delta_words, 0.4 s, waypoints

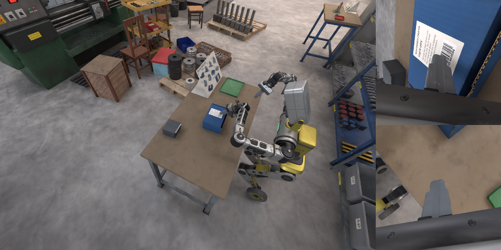R 574 870 970, -51 85 -10, -58 -26 77, 0. L 300 981 884, -68 66 31, 60 75 -28, 0. Base. Camera 1081, 1 79 61, 100 -2 0

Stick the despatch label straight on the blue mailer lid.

R right 0 L left 1 down 14 away 1 tipaway 0 B500500500
